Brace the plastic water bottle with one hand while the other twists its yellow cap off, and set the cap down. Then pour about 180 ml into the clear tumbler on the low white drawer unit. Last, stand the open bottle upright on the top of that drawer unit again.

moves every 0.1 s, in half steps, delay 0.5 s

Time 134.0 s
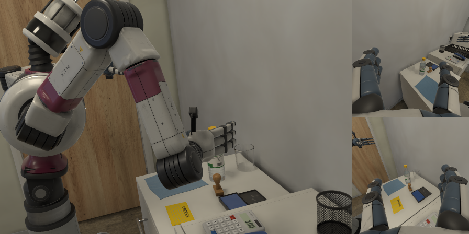C517 R512581463526506596596503474126t500425645i523574647m500574647r477574647e470506436 L446559635593507463463505407126t500576645i523426647m500426647r477426647e315554637

hold
R501500502
R503504505499500503500
R506510515500502507500e498500497
R511516526500502512500e496500489
R514520536498502515500e496500489
R518524545497504518500e496500489
R519526556495506524500e493500488
R521526567496506528500e492500486
R521524574495506531500e491500485
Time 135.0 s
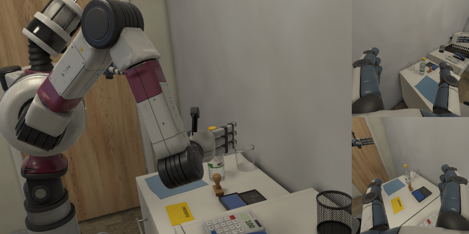C517 R513583465527507596596507473126t500425645i523574647m500574647r477574647e470506435 L446559635593507463463505407126t500576645i523426647m500426647r477426647e315554637

R520518581494508534500e490500483
R517512588493510535500e488498479
R516504590490512534500e488500479
R518502585485514530500e490500483
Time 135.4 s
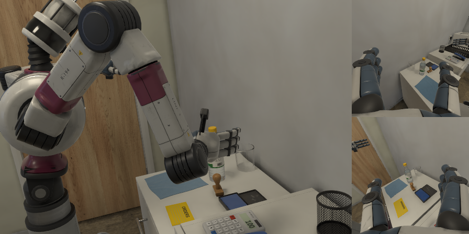C517 R517589478527514595592523470126t500425645i523574647m500574647r477574647e469507432 L446559635593507463463505407126t500576645i523426647m500426647r477426647e315554637

R524506576481516523500e495500491
R526506568476518519500e499502494
R524502560472520516500e500502496
R521496551470520513500e501502497
